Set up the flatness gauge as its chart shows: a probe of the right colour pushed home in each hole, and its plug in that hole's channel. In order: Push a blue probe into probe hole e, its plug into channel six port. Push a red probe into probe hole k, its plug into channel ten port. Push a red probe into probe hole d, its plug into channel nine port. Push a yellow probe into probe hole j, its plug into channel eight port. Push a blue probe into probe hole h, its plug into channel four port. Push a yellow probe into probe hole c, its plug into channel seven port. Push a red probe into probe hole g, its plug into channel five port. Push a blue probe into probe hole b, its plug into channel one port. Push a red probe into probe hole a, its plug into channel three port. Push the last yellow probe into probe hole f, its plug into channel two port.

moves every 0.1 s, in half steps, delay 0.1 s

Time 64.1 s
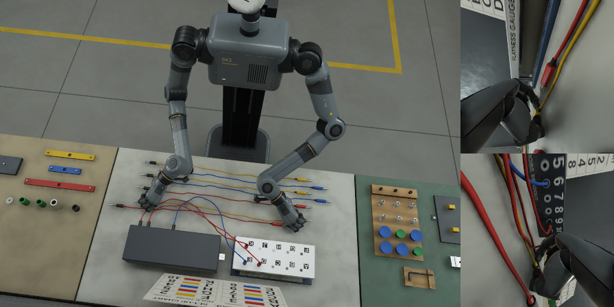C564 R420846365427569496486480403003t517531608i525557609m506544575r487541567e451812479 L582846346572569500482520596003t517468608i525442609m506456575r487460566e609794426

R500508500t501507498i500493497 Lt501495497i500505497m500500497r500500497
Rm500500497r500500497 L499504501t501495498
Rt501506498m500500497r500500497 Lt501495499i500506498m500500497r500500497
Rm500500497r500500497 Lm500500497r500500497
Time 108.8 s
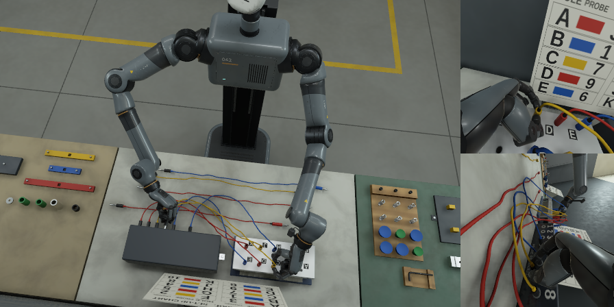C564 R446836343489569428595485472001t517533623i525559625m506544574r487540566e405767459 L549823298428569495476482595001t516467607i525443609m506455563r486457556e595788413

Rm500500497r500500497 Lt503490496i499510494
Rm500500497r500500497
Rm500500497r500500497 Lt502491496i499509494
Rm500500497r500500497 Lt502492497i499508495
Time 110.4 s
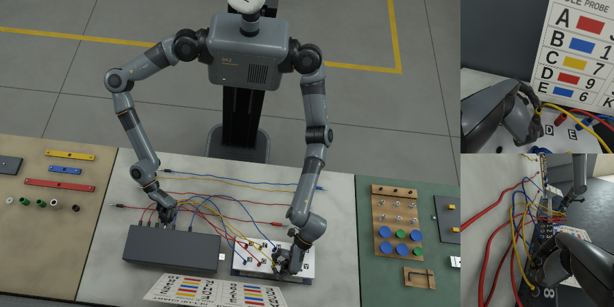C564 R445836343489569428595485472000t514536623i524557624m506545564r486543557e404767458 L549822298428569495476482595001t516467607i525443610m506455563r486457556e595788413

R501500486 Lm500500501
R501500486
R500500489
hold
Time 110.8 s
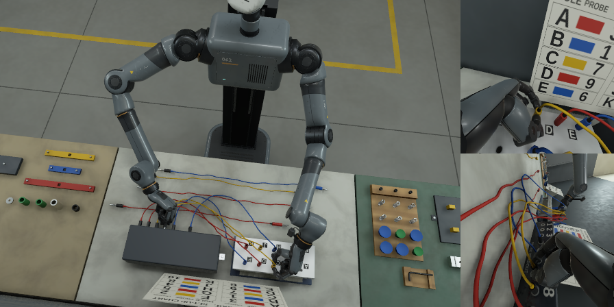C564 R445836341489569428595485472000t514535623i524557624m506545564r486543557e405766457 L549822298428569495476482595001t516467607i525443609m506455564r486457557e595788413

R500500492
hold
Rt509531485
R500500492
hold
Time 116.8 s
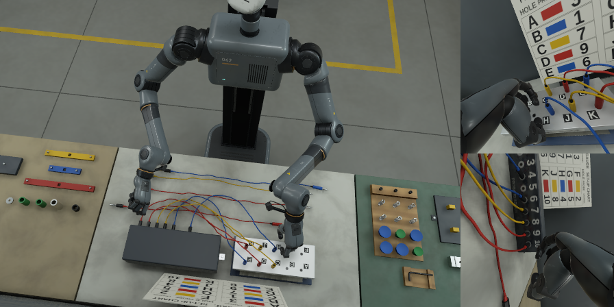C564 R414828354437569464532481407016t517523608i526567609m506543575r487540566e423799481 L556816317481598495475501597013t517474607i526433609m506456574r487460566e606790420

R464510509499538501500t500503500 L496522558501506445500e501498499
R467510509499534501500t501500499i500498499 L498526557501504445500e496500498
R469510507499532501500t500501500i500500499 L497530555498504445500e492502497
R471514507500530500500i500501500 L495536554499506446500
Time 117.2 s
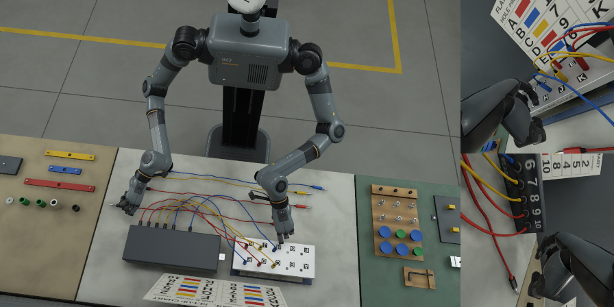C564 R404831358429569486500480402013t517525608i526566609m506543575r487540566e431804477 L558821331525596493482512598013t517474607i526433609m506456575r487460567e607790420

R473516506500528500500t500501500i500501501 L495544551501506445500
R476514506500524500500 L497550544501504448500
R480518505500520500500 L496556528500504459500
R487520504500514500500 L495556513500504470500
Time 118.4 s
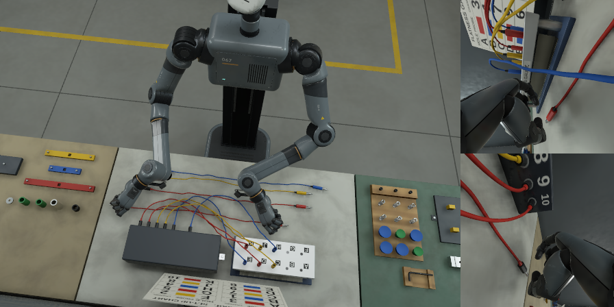C564 R396838361428569505474480406013t517526608i526567609m506543575r487540566e436806471 L558838342571569488497520598013t517474607i526433609m506456575r487460567e598793419

hold
R500498500 L499498501
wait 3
R501506501500498500500 L500506500
R503514503500496500500 L503514500
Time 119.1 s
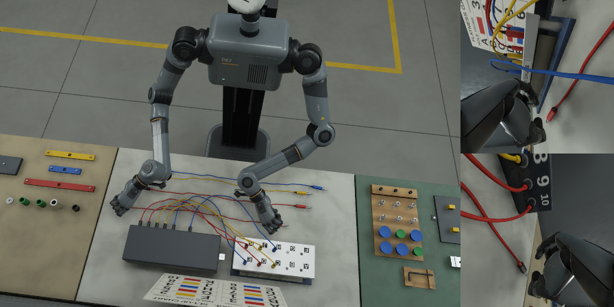C564 R396837361428569505474480406013t517526608i526567609m506543575r487540566e436806470 L558838342571569488497520598013t517474607i526433609m506456575r487460567e598793419

R503522503500496500500 L501522501e499500499
R503524503500496500500 L501526501
R501526501500496500500 L503526500
R501524501 L501526501
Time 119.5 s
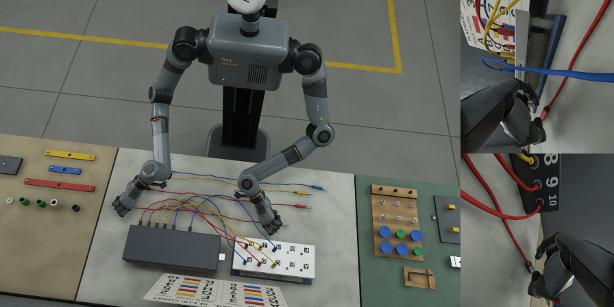C564 R397842361428569503477480405013t517526608i526567609m506543575r487540566e436806472 L558843343571569488497520598013t517474607i526433609m506456575r487460567e598794419

R500518500 L499518501
R500512500 L500512500
hold
hold
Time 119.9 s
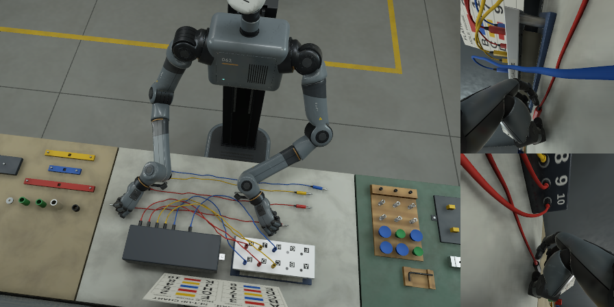C564 R397846361428569503477480405013t517526608i526567609m506543575r487540566e437807472 L558847342571569488497520598013t517474607i526433609m506456575r487460567e597795420

hold
Rt500505500i499495500 Lt501496501i500505500
hold
Ri500494500 Li500505500
Ri499494500 Lt501498500i500505500
Rt500501500i500494500 Li499505500
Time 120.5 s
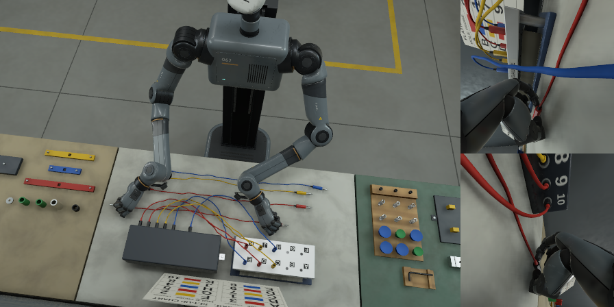C564 R397846361428569503477480405006t517530608i525562609m506543575r487540566e437807472 L558847343571569488497520598007t517470608i525438609m506456575r487460567e597795420

Rt500501500i500494499 L500502500t500498500i499505500
Rt500498500i500499499 Lt500498500i500505500
R500502500t500500499i500498498 L500504500t500501500i500501500
R500506500t501504498i500497498m500500497r500500497 Lt501499499i500502499r500500499
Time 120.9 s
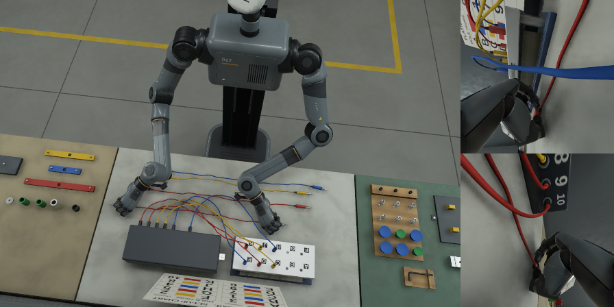C564 R397846361428569503477480405003t517530608i525557609m506543575r487540566e437807472 L558846342571569488497520598003t517469608i525442609m506456575r487460567e597795420

R500508500t501503499i500498499 L500506503t501496497i500504497m500500497r500500497
R500508500m500500497r500500497 Lt501494497i500505497
R500510500500500500500m500500497r500500497 Lm500500497r500500497
Rt501503499i500497499m500500497r500500497 Lt501495499i500506498m500500497r500500497
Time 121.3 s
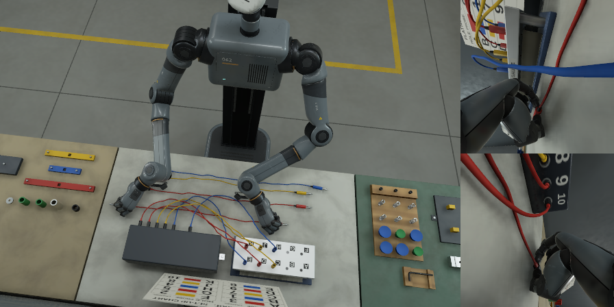C564 R397846361428569502477480405003t517531607i525556608m506544572r487540564e437807472 L558847343571570488497520598002t517468607i525443608m506456572r487460564e597795420

Rm500500497r500500497 L499506499m500500497r500500497
R500508500t501504499i500496499m500500497r500500497 Lm500500497r500500497
Rt501504498m500500497 Lm500500497r500500497
Rm500500497r500501498
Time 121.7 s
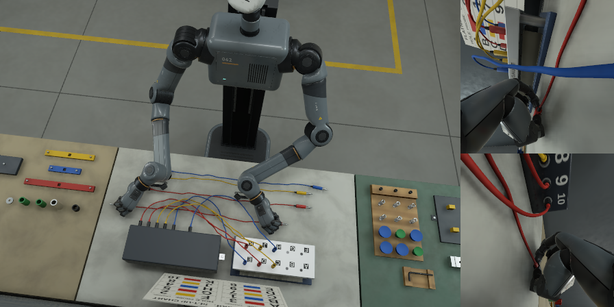C564 R397846361428569502477479405003t517531607i525556608m506544568r487540560e437807472 L558847343571569488497520598002t517468607i525443608m506456569r487460561e596795420

Rt501506498i500494498m500500497r500501498 Lm500500497r500499498
Rm500501498 L500506500
hold
R501504501t501508497i499492496m500501499r500501499 L500500500t501492497i499508496m500499498r500499499
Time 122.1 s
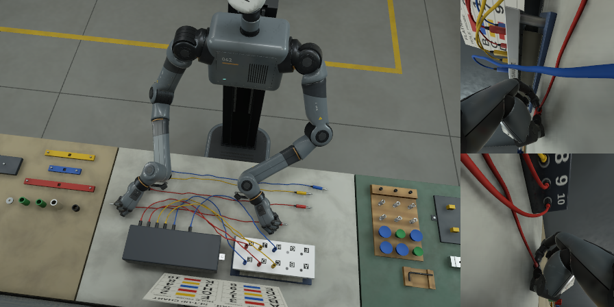C564 R397846361428569502477479405002t517531607i525556608m506544565r487541558e437807472 L558847343571570488497520598002t517468607i525443608m506456566r487459558e597795420

R501492504t501509497 L499490501
R502474511i499491496r500502499 L498472507t501491497i499509495r500499499
R503452527t502508497 L499452517t501494498i499507496r500499499
R508444555t502504499i500494498 L500444535t502496499i500505497r500499499
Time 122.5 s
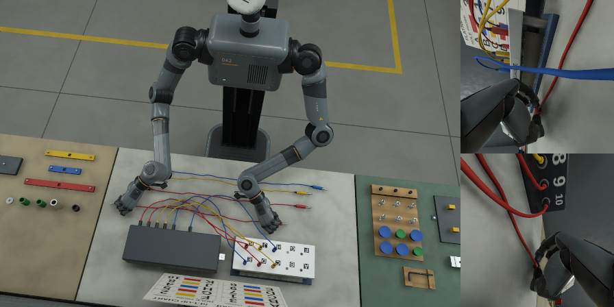C564 R397844362428569502478480405002t516532607i525556609m506545564r486542557e436807473 L558844343571570488497520598002t517467607i525443609m506455564r487458557e598794420

R511444585 L502446555
R512454607t502505498i500494496 L503454568i500506497e530500518
R514464615t502507498i500493496 L503464574t501494498e529500519
R518470620t502508497 L503470574t501493498i499507496
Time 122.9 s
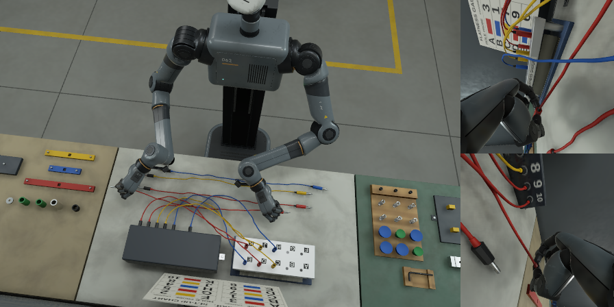C564 R399834375428569502478479405002t517532607i525556610m506545564r486543556e435806490 L558834352571570488497520598002t517468607i525443609m506455564r486457556e604794423

R524476617t502509497i500492495e510472614 L504478575t501492497i499508495
R548480592501498501500t502509496i499491494e514474591 L508480558500498503500i499509495
R579484547501492501500e519490550 L512480527498496510500t502491496i499510494
R593492498501478501500e509498513 L516480485496492523500t502491497
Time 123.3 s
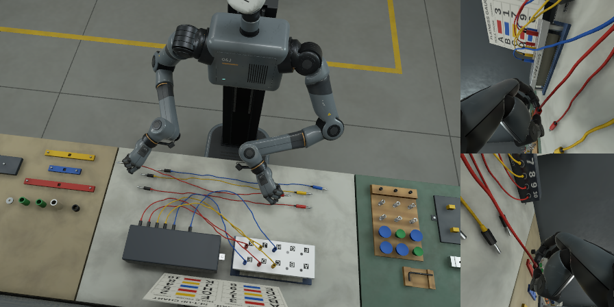C564 R405828399428569501479480404002t517532607i525556610m506545564r486543556e437801513 L559828367570570488497520598002t517467607i525443609m506455564r486457556e610795428

R591500457501462501500e488498490 L516480450496490539500t502493497i499508495
R580504436503452500500 L515478431494486549500t502496499i500506497m500500499
R568506435503448500500 L511474427492486553500
R559508437503446500500 L510476428491486555500
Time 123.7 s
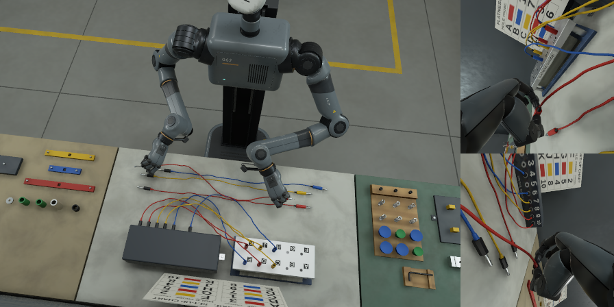C564 R425826395429568484503481402002t517532607i525556610m506545564r486543556e436801512 L562823361550586490484521597002t517467607i525443609m506455564r486457556e614794431

R556508437503444500500 L510476431489486556500t501494498i499507496
R555506436503444500500 L511478430491486555500t501493497i499508495e507502507
R555506436501446499500 L510478428491488555500t501492497i499509495e504502504
R553508437501446499500 L510478428491488555500t502491497i499510494e497504506
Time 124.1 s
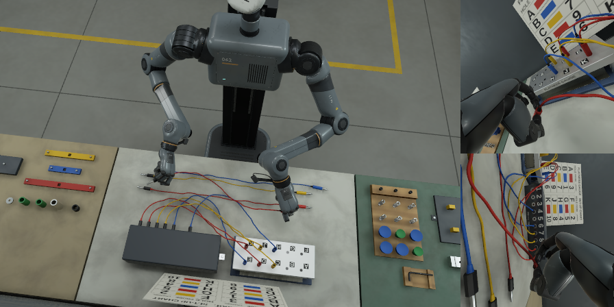C564 R436828382437568462537483408002t517532607i525556610m506545564r486543556e426797504 L562819347518598489468517593002t517468607i525444609m506455563r486457556e615795432

R553508437501444499500 L510480431491486555500e490508504
R553508437503444500500 L510480428491486555500e486508499
R552510435503446500500 L510484428491486555500e483510497
R551514434503446500500 L508488430491486555500e480510496
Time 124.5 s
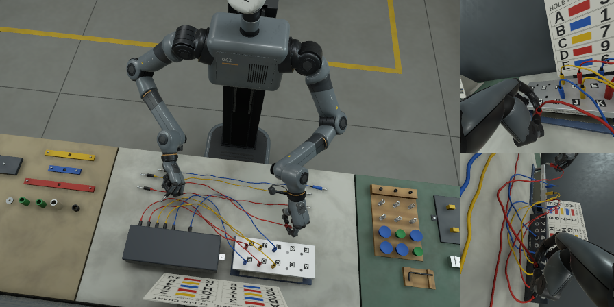C564 R450830366459569441573485433002t517532607i525556610m506545564r486543556e414789490 L563814330475595482453504588002t516467607i525444609m506455563r486457556e613796432

R549520432504446499500 L508494432490486553500e476510495
R541524435503454497500 L507500439490488548500
R529528440501464499500 L505512452493490537500
R517528454501474499500 L501518469496492525500
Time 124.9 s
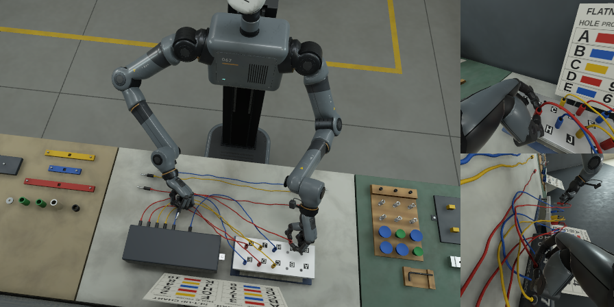C564 R460833353480570432591487460002t517532607i525555609m506545564r486543556e407777467 L564812317446580474446491584002t516467607i525444609m506455563r486457556e608798431

R507522469500486500500 L499520484498496513500
R502514485 L500514497498498504500t503493497i500509494
Rt502508497i499492495 Lt503496499i500506496
Rt501505498i499493496 Lt502497499m500500501
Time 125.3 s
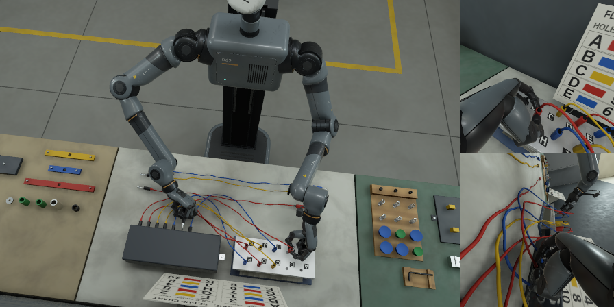C564 R463838344490571430596487474002t517532607i525555609m506545564r486543556e408773456 L564815310436571470445484582002t516467607i525444609m506455563r486457556e605799430

Rt501505499i499494497 Li500505496
Lr500500501
Rr500499501
hold
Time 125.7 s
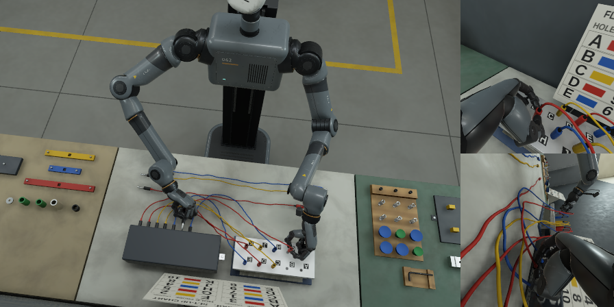C564 R463838344491571430596487474002t516531608i525555610m506545564r486543556e408773456 L563815311436570470445484582003t517468608i525444609m506455564r486457556e605799431

L500500500
R499498496 L500502500
R497496491500502500500 L500506497
R498496486 L500510497
R498496483499502499500 L500510500
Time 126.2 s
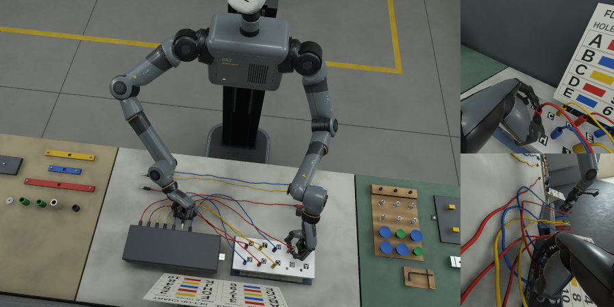C564 R463838343490571430595487473002t516532608i525555610m506545564r487542557e408773455 L563816311436570470445484582003t517468608i525444609m506455564r486457557e605799431

R498498483 L501512501
R498498486 L500512500
R499498487 L500508500
R500500489 L500506500
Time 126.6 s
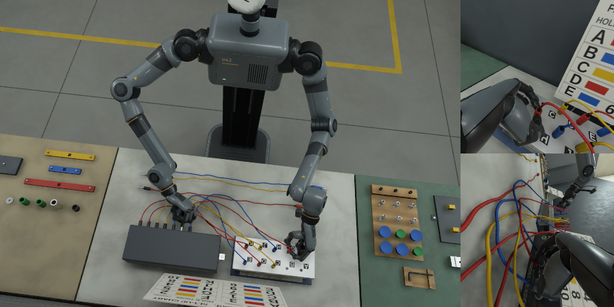C564 R462837340490570429595486473002t516531608i525555610m506545564r487542557e409773453 L563819310436570470445484582003t517468608i525444609m506455564r486457557e605799431

hold
Rt501507497i499493496
Rt501508497i499492495
Rt502509497i500491495
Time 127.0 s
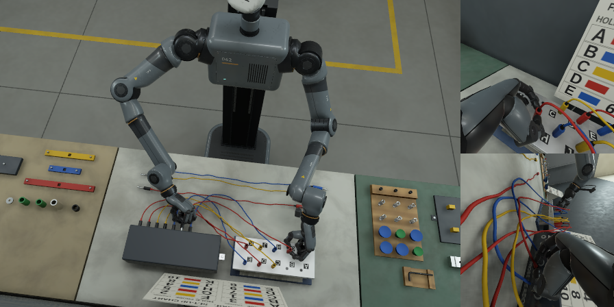C564 R462837339490570429595486473002t517531608i525555610m506545564r487542557e410773452 L563819311436570470445485582003t517468608i525444609m506455564r486457557e605800431

R499500499t502510496i499490494r500501499
hold
R501502499
hold
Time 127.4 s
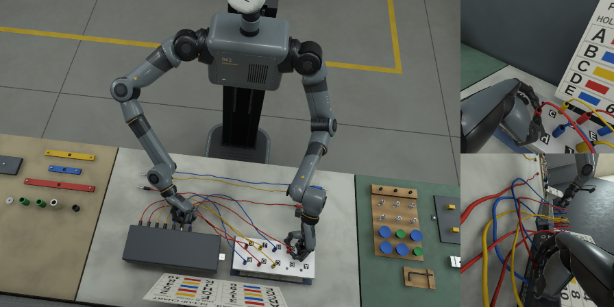C564 R462837339490570429595486473002t516532608i525555610m506545564r486543556e410773452 L563819311436570470445484582003t517468608i525444608m506455564r486457557e605800431

R500500500
hold
hold
hold
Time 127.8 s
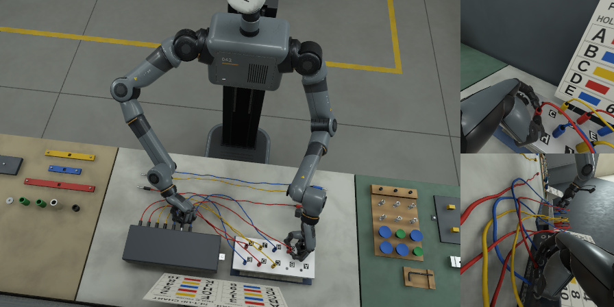C564 R462837339490570429595486473002t516532608i525555610m506545564r486543556e409773452 L563819311436570470445484582003t517468608i525444608m506455564r486457557e605800431

hold
Rt502508497i499493495m500500501r500499501
Rt501502499i500501498m500499505r500499505
Rt501496500i501509499m500501507r500497507
Rt501494501i501511499m500499509r500499506
Rt501493502i501511500m500500507r500499505
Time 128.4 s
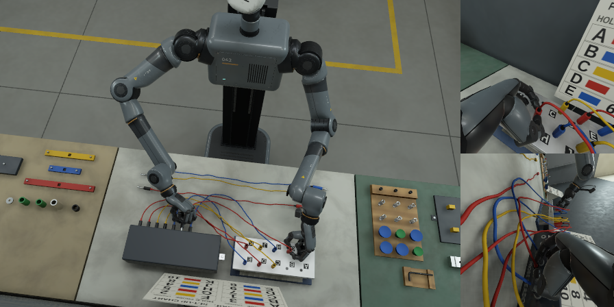C564 R462837339490570429595486473003t517531607i525557609m506544568r487542560e409773452 L563819311436570470445484582003t517468608i525444608m506455564r486457557e605800431

Rt501495500i501510501r500499504
Rt501496499i501508501m500500502r500499503
hold
Rt500498500i500503501
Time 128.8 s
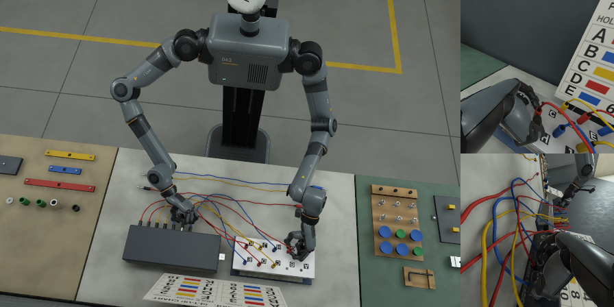C564 R462837339490570429595486473013t517526608i526567608m506544575r487540566e409772452 L563819311436570470445484582003t517468608i525444608m506455564r486457557e605800431

hold
R500498497t500499501i500501501
R500492497i500501501
R500480500i500500502
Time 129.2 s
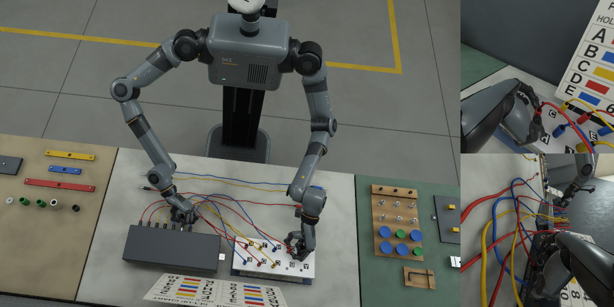C564 R462837339490570430595486473015t518525607i526569609m506544575r487540566e409772452 L563819311436570470445484582003t517468608i525444608m506455564r486457557e605800431

R501468504t500501500
R500464508i500497500 Lt501495499i499505498
R501468510t500502500i500497499 Lt501494498i499506497
R501480507 Lt501495499i500505498
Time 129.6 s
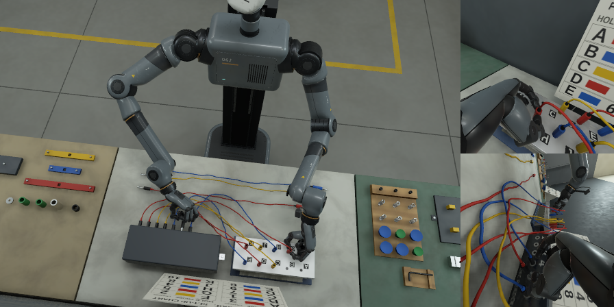C564 R463831341490570429595486473015t518525608i526568610m506544575r487540566e407769453 L564819311436570470445484582003t517468608i525444609m506455564r486457557e605800431

R500492503
hold
hold
Lt501495498
Lt501494497i499507496
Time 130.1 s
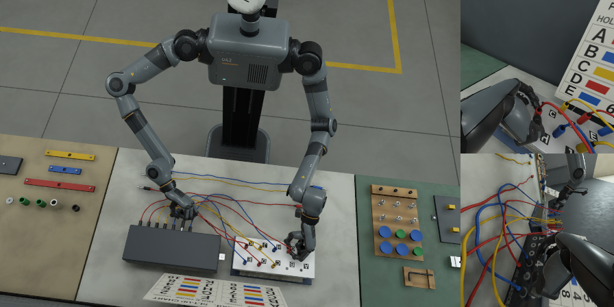C564 R463829341490570429595486473013t518526608i526567609m506544575r487540566e406767454 L564819311436570470445484582003t517468608i525444609m506455564r486457557e605800431

Lt501493497r500500499
R501502499 Lt501496498i499505497
Lt501496499
hold
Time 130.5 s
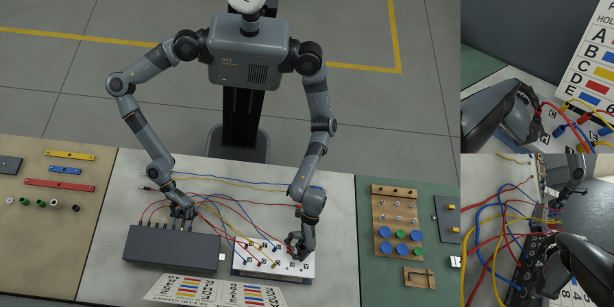C564 R463829341490570429595486473013t518526608i526567609m506544575r487540566e406767454 L564819311436570470445484582002t517468607i525444609m506455564r486457557e605800431

Lr500500501
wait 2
Rt499497504i500505506
Rt499486513i501517515
Rt499474516i502531515
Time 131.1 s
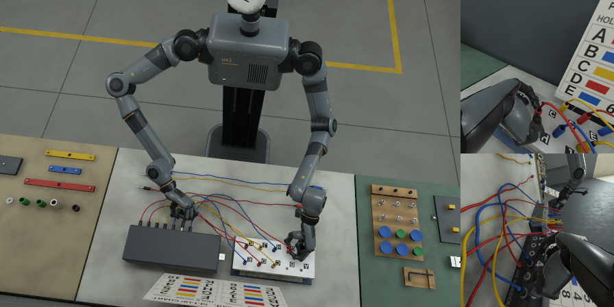C564 R463829341490570429595486473014t517526608i526568611m506544575r487540566e406767454 L563819311436570470445484582002t517468607i525444609m506455564r486457557e605800431

Rt500469510i503531507
Rt501474502i502518500
Ri501509498
hold
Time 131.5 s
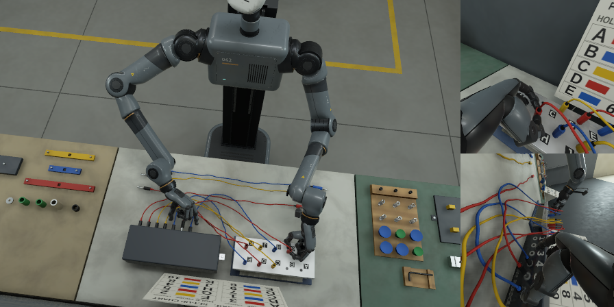C564 R463829341490570429595486473062t517495623i529601624m506544575r487540566e406767454 L563819311436570470445484582002t517468607i525444609m506455564r486457557e605800431

hold
Rt500499500
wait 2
Rt500501500i500495501 L500506500
Rt500506502i499488502 L499510499t502493498i499507496m500500501
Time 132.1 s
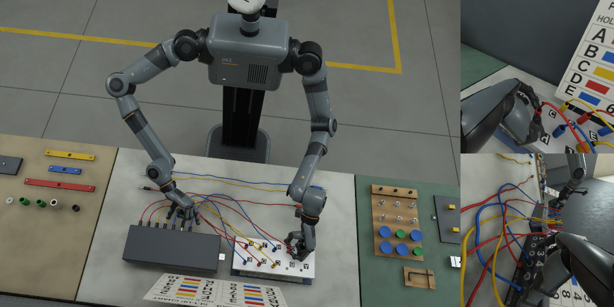C564 R463829341490570429595486473071t517487622i529605623m506544575r487540566e406767454 L563819311436570470445484582002t517468607i525444609m506455564r486457557e605800431

Rt500511501i499484501 L499512499t502489496i499510494
Rt500514501i499487500 L500512500t503486494i499513492
Rt500513500i499489500 L500514500t503484493i499515490m500500499
Rt500511500i499488500 L499510499t504482491i499517488r500500499
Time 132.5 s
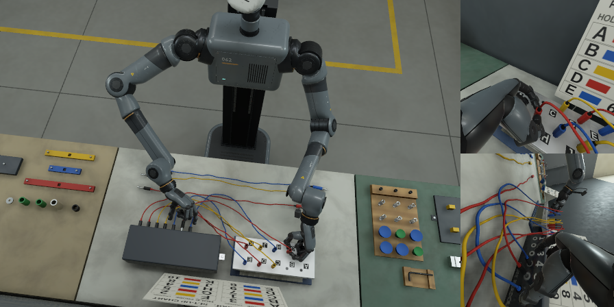C564 R463829341490570429595486473052t517498624i527590625m506544575r487540566e406767454 L563821310436570470445484582002t517468607i525444609m506455565r486457557e604800431

Rt500512500i499488500 L500508500t504480490i499519486
Rt500513500i499489500 L500510500t504478488i498521484
Rt500511500i499488500
Rt499508500i499490500 L500510497
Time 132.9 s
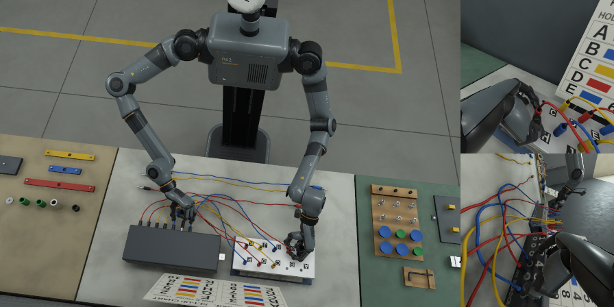C564 R463829341490570429595486473031t517512624i526576625m506544575r487540566e406767454 L563821310436570470445485582002t517467607i525444609m506455564r486457556e604800432

Rt499507500i499494500
Rt500508500i500497500 L500510500
Rt500502500i499494499
Rt501513497i498484495m500500497r500500498
